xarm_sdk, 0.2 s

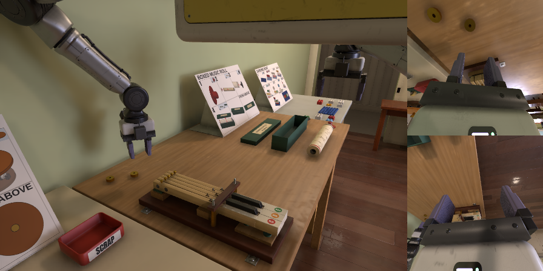R 518 24 271, 0 0 -100, 0 -100 0, 94. L 166 510 104, 0 0 -100, 85 -53 0, 40. Camera -351 -65 455, 78 51 -37, 54 -84 -1
right.set_servo_cartesian([517.7, 24.0, 270.8, -180.0, -0.1, 0.0])
right.set_gripper_position(850)
left.set_servo_cartesian([166.1, 510.2, 103.9, -179.8, 0.1, 58.2])
left.set_gripper_position(364)

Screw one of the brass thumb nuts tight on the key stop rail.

right.set_servo_cartesian([517.2, 23.8, 270.4, -180.0, 0.0, 0.0])
left.set_servo_cartesian([169.1, 536.6, 80.9, -179.8, 0.1, 61.7])
